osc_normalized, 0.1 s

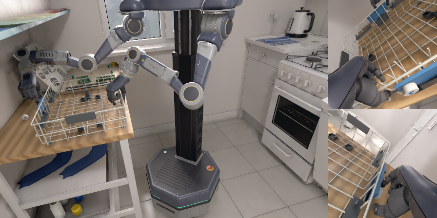R 506 -499 914, 5 19 -98, 66 73 17, 26, tips 15 19 124, 15 75 125, 6 44 74, -10 40 66, -21 39 59. L 330 -161 897, 0 0 -100, -76 65 0, 10, tips 15 -29 125, 15 -64 125, 6 -43 75, -10 -40 66, -21 -39 59. Base. Camera 924 474 1328, -73 -47 -50, -51 86 -6

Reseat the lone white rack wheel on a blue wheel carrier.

[0.030, -0.033, 0.001, 0.000, 0.000, 0.000, 0.47, 0.000, 0.000, 0.000, 0.000, 0.000, 0.000, 0.000, 0.000, 0.000, 0.000, 0.000, 0.000, 0.000, 0.000, 0.000, 0.000, 0.000, 0.000, 0.000, 0.000, 0.000, 0.81, 0.000, 0.000, 0.000, 0.000, 0.000, 0.000, 0.000, 0.000, 0.000, 0.000, 0.000, 0.000, 0.000, 0.000, 0.000, 0.000, 0.000, 0.000]
